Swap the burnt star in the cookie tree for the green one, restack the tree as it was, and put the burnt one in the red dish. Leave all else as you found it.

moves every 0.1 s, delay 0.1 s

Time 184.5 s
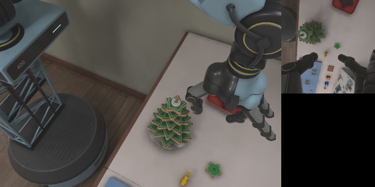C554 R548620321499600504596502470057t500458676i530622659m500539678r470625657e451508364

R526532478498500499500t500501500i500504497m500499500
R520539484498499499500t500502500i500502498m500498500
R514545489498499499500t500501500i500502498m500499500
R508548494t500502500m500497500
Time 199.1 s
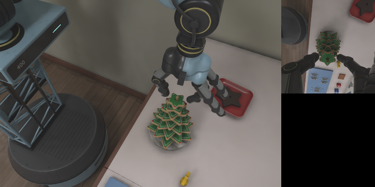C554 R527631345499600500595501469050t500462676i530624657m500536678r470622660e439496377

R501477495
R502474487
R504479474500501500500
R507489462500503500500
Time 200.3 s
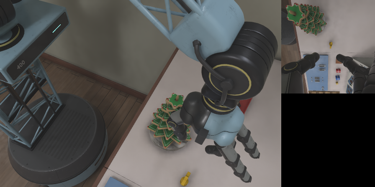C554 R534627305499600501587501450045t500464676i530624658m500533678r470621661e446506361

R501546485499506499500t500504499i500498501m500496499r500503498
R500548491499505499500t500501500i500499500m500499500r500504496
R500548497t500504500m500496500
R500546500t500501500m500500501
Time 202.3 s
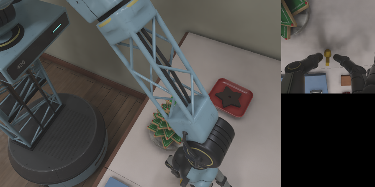C554 R535677299500600500582500443029t500473676i530625657m500525678r470624657e464530348

Rt500504500m500495500
Rt500504500m500495500
Rt500504500m500495500
Rt500504500m500495500
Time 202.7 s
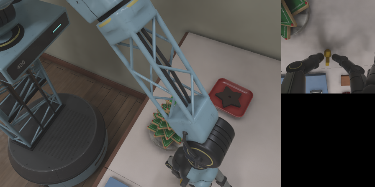C554 R535677299500600500582500443021t500476675i530625657m500520678r470625656e464530348

Rt500504500m500495500
Rt500504500m500495500
Rt500504500m500495500
Rt500504501m500495500
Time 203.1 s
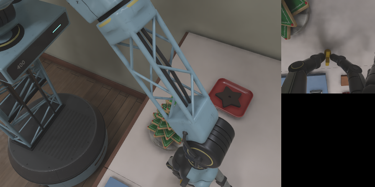C554 R535677299500600500582500443010t500481675i530625657m500515678r470625656e464530348

Rt500504501m500495500
Rt500501499i500499501m500496498r500499501
Rt500504497i500495505m500491495r500495505
Rt500508496i500493506m500486493r500493506
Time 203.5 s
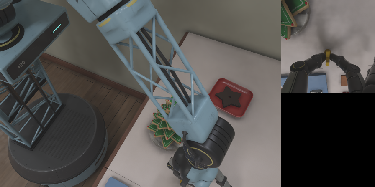C554 R535676299500600500582500443007t500482676i530624657m500512678r470625657e464530348

Rt500509496i500493506r500493506
Ri500492506r500492506
Ri500492506r500492506
Ri500492506r500492506
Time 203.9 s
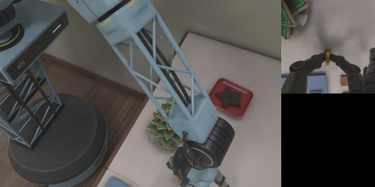C554 R535677299500600500582500443005t500483675i530615665m500511677r470615665e464530348

Ri500492505r500492505
Ri500492505r500492505
hold
Ri500494503r500494503
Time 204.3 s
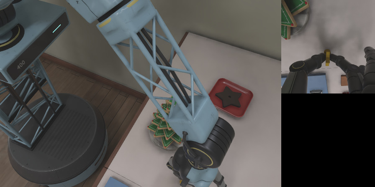C554 R535677299500600500582500443005t500483675i530605671m500511677r470606671e464530348

hold
Ri500496502r500495502
R500498500i500495502r500495502
R500496500
R500494500i500496502r500496502
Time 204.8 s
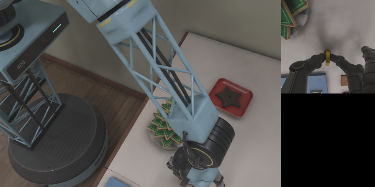C554 R535676299500600500582500443005t500483675i530599675m500511677r470598675e464530348

R500494500
R500492500
R500490500
R499485500
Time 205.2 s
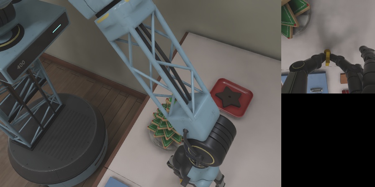C554 R535674299500600500582500443005t500483675i530595676m500511677r470595676e463529348

R500481500
R500475500
R500471500
R500465500
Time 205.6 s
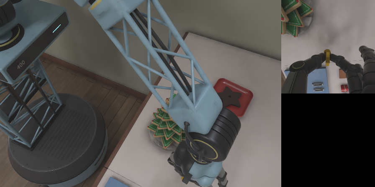C554 R535666299500600499582500443005t500483675i530595676m500511677r470594677e461525350

R500460500
R501456500
R501454501
R500454501500501500500
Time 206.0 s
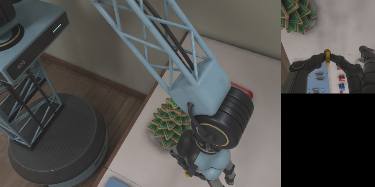C554 R535650299500600499582499443005t500483675i530595676m500511677r470594677e455517354

R499454502
R499455505500500499500
R498456510
R497459517499500500500
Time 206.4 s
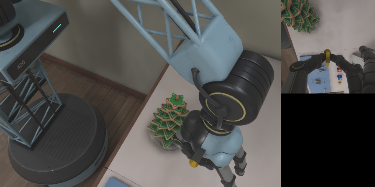C554 R535630300501600499582498443005t500483675i530595676m500511677r470594677e449509358

R495463525499500500500
R494471534
R493481541500500500500
R493490544
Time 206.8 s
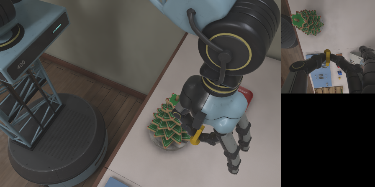C554 R533615310502600498582497443005t500483675i530595676m500511677r470594677e441500367

R492495546500500500500
R492498543
R492499540500500500500
R494500535
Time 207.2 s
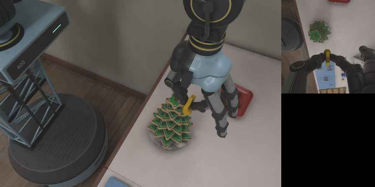C554 R530612328503600497582496443005t500483675i530595676m500511677r470594677e434493377

R494501530
R496504523
R497509515
R499511508
